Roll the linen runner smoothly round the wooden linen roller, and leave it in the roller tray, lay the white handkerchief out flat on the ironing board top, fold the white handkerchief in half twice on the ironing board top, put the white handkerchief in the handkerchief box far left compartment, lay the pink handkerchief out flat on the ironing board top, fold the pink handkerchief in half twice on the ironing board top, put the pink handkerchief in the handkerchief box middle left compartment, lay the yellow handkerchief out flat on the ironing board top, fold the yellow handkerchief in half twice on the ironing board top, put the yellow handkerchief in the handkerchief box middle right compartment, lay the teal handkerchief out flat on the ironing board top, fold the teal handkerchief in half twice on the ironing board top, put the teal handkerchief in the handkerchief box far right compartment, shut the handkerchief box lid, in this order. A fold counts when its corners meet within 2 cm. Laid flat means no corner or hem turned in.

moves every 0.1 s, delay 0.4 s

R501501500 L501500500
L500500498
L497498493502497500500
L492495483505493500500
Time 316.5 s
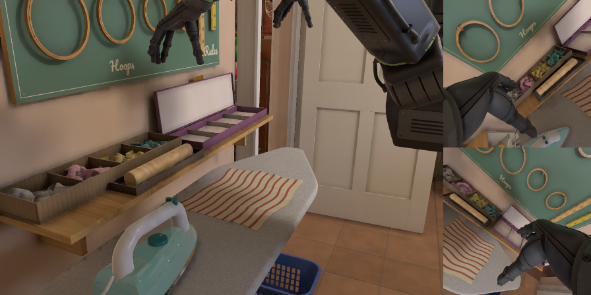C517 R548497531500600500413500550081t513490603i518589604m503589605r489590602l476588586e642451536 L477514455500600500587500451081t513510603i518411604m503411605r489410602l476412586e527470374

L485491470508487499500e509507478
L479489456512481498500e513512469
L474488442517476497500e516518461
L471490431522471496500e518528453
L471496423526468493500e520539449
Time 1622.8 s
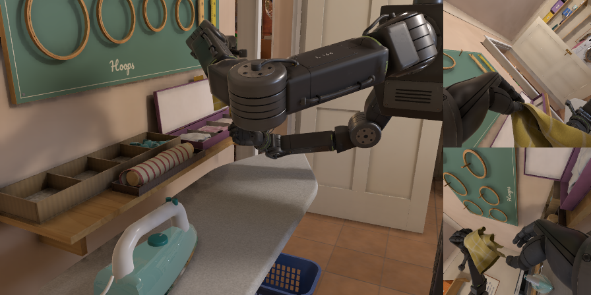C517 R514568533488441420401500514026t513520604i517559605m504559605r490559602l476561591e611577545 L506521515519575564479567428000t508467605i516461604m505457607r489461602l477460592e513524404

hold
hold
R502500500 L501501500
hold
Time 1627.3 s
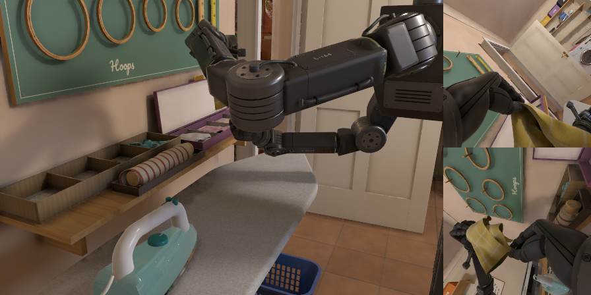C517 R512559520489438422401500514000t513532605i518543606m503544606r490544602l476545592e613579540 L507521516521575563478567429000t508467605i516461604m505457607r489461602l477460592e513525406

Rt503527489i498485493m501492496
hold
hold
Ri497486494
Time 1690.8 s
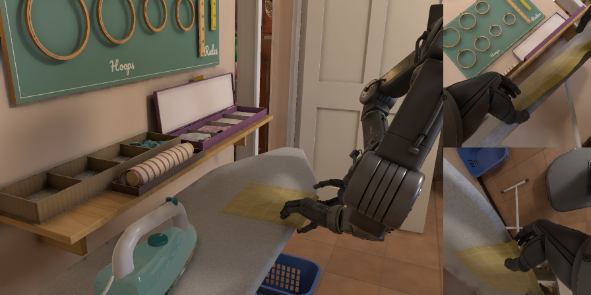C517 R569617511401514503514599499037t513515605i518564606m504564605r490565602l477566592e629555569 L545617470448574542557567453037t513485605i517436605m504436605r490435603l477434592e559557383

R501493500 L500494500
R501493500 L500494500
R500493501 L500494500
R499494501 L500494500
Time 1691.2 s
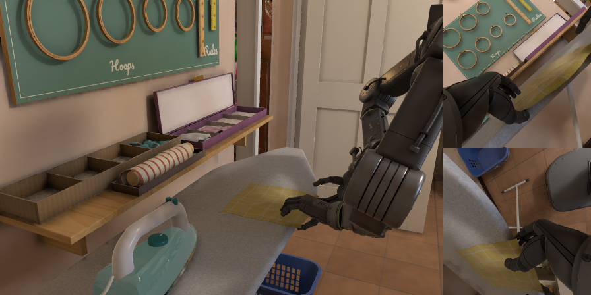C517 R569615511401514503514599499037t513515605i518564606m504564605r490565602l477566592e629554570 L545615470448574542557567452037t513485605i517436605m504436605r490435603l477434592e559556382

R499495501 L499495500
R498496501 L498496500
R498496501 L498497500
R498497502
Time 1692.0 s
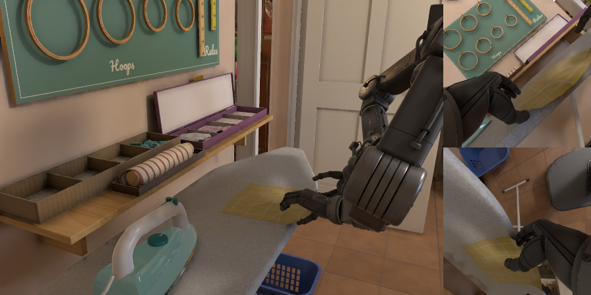C517 R568611512401514503514599499037t513515605i518564606m504564605r490565602l477566592e629552571 L544611471448574542557567453037t513485605i517436605m504436605r490435603l477434592e558554381

hold
R500501500500499496500t500502500i500499500m500498500r500498500l500498500 L501501500t500499500i500502500m500502500r500502500l500501500
R499501500501498491500t500505499i500497499r500493500l500493500 L502502500t500495500i500503500r500506500l500506500
R498500499501498487500t500502500i500498500m500498500r500498500l500499500 L502502499t500498500m500502500r500503500l500502500
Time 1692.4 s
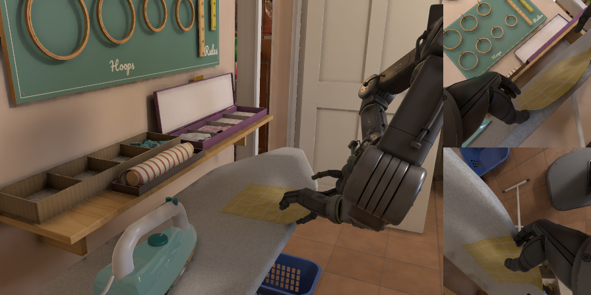C517 R567611512401514503514599499037t513515605i518564606m504564605r490565602l477566592e629551572 L544611471448574542557567453037t513485605i517436605m504436605r490435603l477434592e558554381

R498500499501497485500t500505499i500497499r500495500l500495500 L502502499t500495499i500503499r500505500l500505500
R498499499500497484500t500510498i500494499m500497499r500496500l500496500 L502503499t501489498i500507499m500504499r500505500l500505500
R498500499500497484500t499500500i500499500m500499500r500498500l500498500 L502503499t500499500i500501500m500501500r500502500l500502500
R498500500500497484500t500503500i500499501m500498500r500497500l500497500 Lt500496500i500502500m500502500r500503500l500503500
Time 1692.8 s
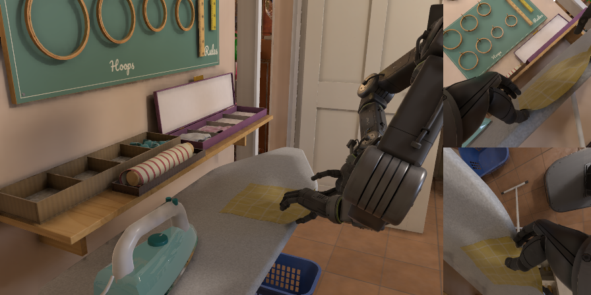C517 R567611512402519502519598500032t513517604i517562605m504562605r490561603l477562592e628550572 L544611471448574542557567453033t513483605i517438605m504438605r490439603l477437592e558554381

R498500500500497484500t500498501r500501500l500501500 L501502499t499503501r500499500l500499500
R498500500500497484500t500502500i500499500r500498500l500497500 L502502498t500498500r500503500l500503500
R498500500500497485500t501509498i500495499m500497499r500497500l500497500 Lt500502500m500502500r500498500l500499500
R498501499500498489500t500499501i500499500m500498500r500501500l500501500
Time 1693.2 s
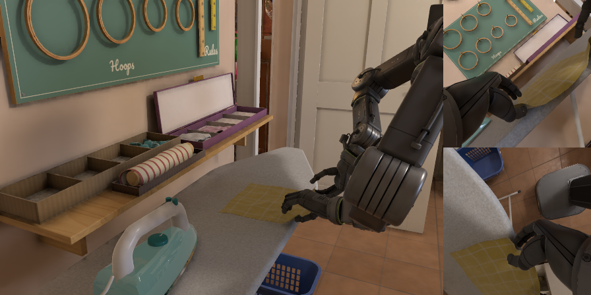C517 R567611512406535499535594501025t513522604i517559605m504560605r490557603l477559592e623546573 L544612470448574542557567453023t513477604i517442605m504440605r490443603l477441592e559554381

R499501500t500497501 Ll500498500
hold
hold
hold
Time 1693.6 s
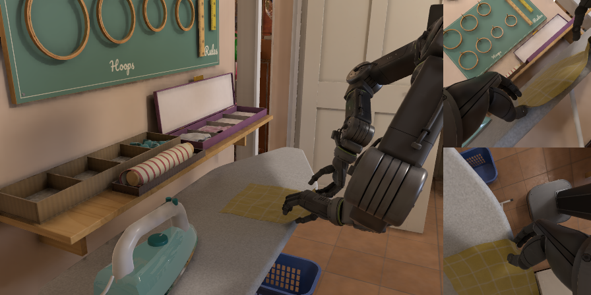C517 R566612512413550496550587503019t513526603i517556605m504558605r490555603l477556592e618541573 L545612470448574542557567453023t513478604i517443605m504442605r490443603l477442592e559554381

hold
R501502500t500502500i500499500r500495500l500495500 L502502499t500496500i500503500m500504500r500504500l500504500
R501504500t500507499i500497500m500499500r500494500l500494500 L502503498m500505500r500506500l500505500
R502505500t500503500m500498500r500497500l500498500 L503504498i500503500r500506500
R502505500t500505500i500495500m500495500r500494499l500495500 L504505498t500497500i500503500m500505500r500506499l500505500
R502505500t500503500i500495500m500495500r500494500l500494500 L504505497t500497500i500503500m500505500r500506500l500505500
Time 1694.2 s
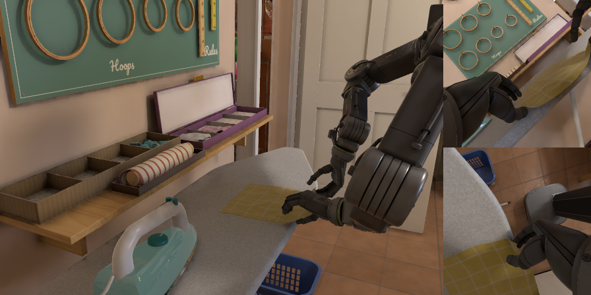C517 R566612512415553496553585503024t513521605i517557605m504558605r490558603l477559592e616540573 L545612470448574542557567453024t513479604i517443605m504442605r490442603l477441592e559554381

R502504500t500504500i500495500m500495500 L504505497i500503500m500505500r500506500l500505500
Rt500504500i500494500m500495500r500495500l501494500 L503504498t499497500i500504500m500505500r500505500l500505500
Rt500504500i500494500m500495500r500494500l500494500 Lt499497500m500505500r500506500l500505500
Rt500504500i500494500m500495500r500494500l500494500 Lt500496500i500504500m500505500r500506500l500505500
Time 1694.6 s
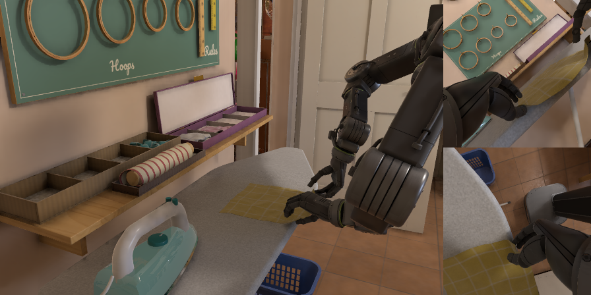C517 R566613512415553496553585503016t513526604i517554605m504555605r490553602l477555592e616540572 L545613469448574542557567453015t513475604i517446605m504448605r490448602l477446592e559554381

Rt500504500i500494499m500495500r500494500l500494499 Lt500496500i500504500m500505500r500506500l500505500
R501501500t500504500i500494499m500495500r500495499l501495499 Lt500496500i500504500m500505500r500505499l500505500
Rt500505500i500494499m500495500 Lt500496500i500504500m500505499l500505500
Rt500506499i500494498m500494499 Lt500496500i500504500
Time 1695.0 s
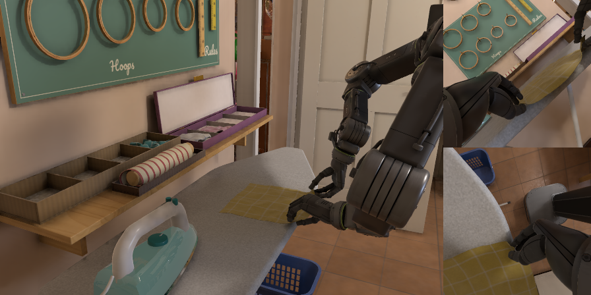C517 R566614512415553496553585503005t513531604i517547606m504549605r489545603l477546592e616541572 L546614469448574542557567453007t512471604i517451605m504454605r490455602l477452592e560555381

Rt500508499m500494499 Lt500495500i500504500m500503499
Rt501510497m500498498 Lt500494500i500505499
Rt502518493i498490496m500496497 Lt500493499i500506498
Rt503526488i498486494m501493496 Lt500492498i500504499
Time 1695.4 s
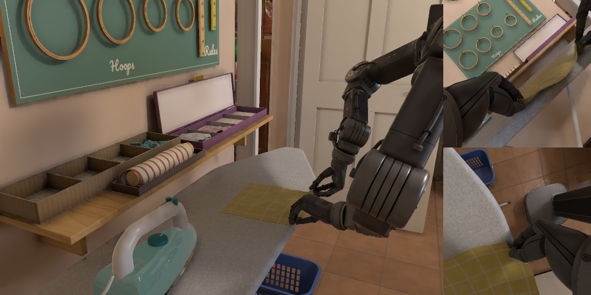C517 R566614512415553496553585503000t513533605i518544606m504543606r489539602l477540591e617541572 L546614469448574542557567453000t513468605i517455605m504459606r489462602l477458592e560555381

Lt501484494i499508497m500505497
Lt502477490i498513495m500507496
Rr501498499 Lt503475489i498514494m501508496
hold
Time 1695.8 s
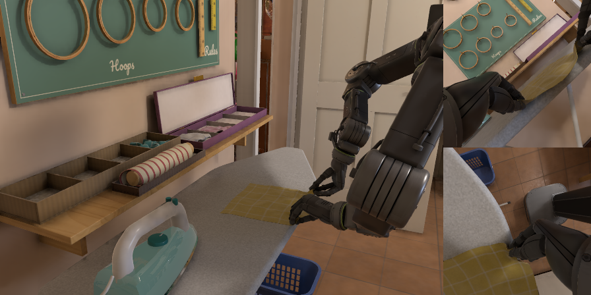C517 R566614512415553496553585503000t512534605i518543606m503543606r489538602l477539591e617541572 L546614469448574542557567453000t513467606i518456606m504459606r489462602l477460592e560555381

hold
hold
hold
hold
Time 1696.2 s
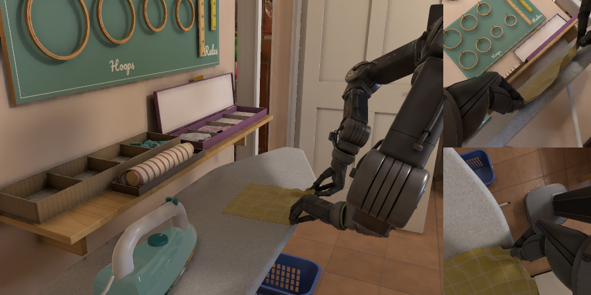C517 R566614512415553496553585503000t511535605i514543606m504544607r490538602l477539591e616541572 L546614469448574542557567453000t511465605i515456606m503460606r489462602l477460592e560555381

hold
R499493500500501500500 L499491501500501500500
R497485500499502499500 L496482502499502500500
R495479501498504499500 L493474502
R494477502497504500500 L491472502498503499500
R494476502497505500500 L491472504498503499500
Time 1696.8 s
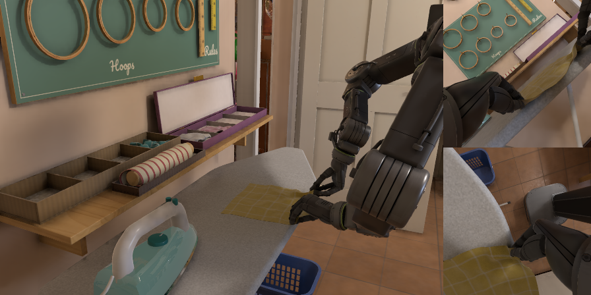C517 R566614512415553496553585503000t511535605i514543605m504544607r490536601l477539591e617541572 L546614469448574542557567453000t512465605i516456606m505460606r489462602l477460592e560555381

R493474502497505500500 L491472505498504499500
R494474502496506500500 L490473506498504499500
R494475502495507500500 L488474506497505500500
R496476502494508499500 L487475507497506499500
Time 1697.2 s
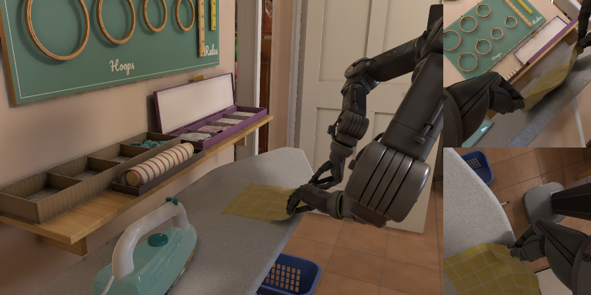C517 R565607512415553498553585499000t511535605i514543605m504544607r490536601l477539591e616537574 L543605470450576543557565450000t512465605i516456606m505460606r489462602l477460592e557550378

R496477502493509499500 L487475508497507499500
R496477502493509499500 L485475509497507499500
R496478503493509500500 L484476509496507499500
R496478502494509500500 L483477510496507499500
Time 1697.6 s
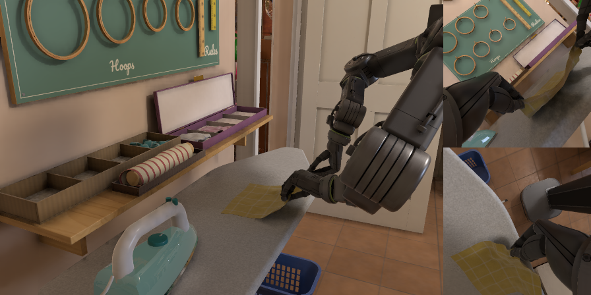C517 R563600513416554501553584492000t511535605i514543605m504544607r490536601l477539591e616534575 L540598471453577543555564446000t512465605i516456606m505460606r489462602l477460592e556545376

R496478501494509500500 L483478511496507499500
R496479500494510499500 L483479510497507498500
R496480499493510499500 L483479509496507498500
R497479498492512499500 L483479509496508498500
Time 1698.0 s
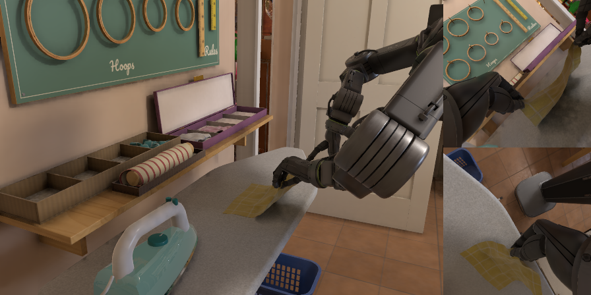C517 R561592514416555505553583481000t511535605i514543605m504543607r490536601l477539591e617531577 L536591474457579543552561440000t512465605i516456606m505460606r489462602l477460592e553539374

R498478498490513499500 L483478510494509498500
R498477498490515499500 L483478511494511498500
R498477498489515499500 L482477513494511498500
R499478496489516499500 L482477514494512498500
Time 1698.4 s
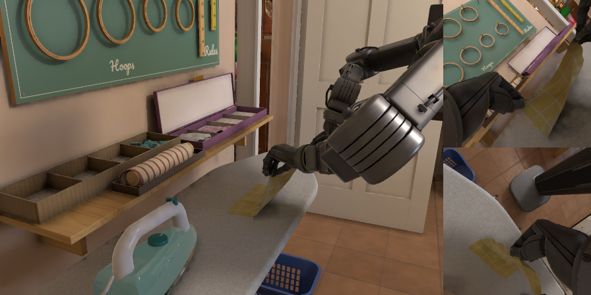C517 R560586514418556510551580470000t511535605i514543605m504543607r490536601l477539591e617529578 L530584477461582542548557433000t512465605i516456606m505460606r489462602l477460592e550534374

R499479495489516499500e498489502 L482477515494512498500
R499480494489516499500e496484502 L483479515494511497500
R499481493489516499500e495485501 L485480516494511497500
R499483493489516499500e497491501 L486483515493511497500
